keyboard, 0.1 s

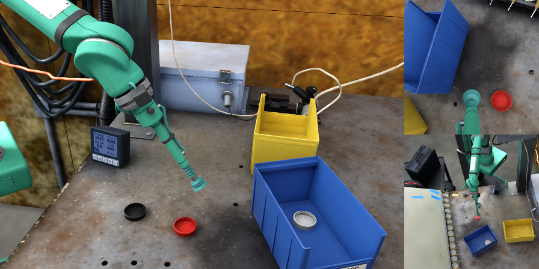R 2 464 578, 53 84 -10, -71 38 -59, 40. Camera 1473, 1 51 86, 100 -1 0

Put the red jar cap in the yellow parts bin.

> a17 f10 i1 j3
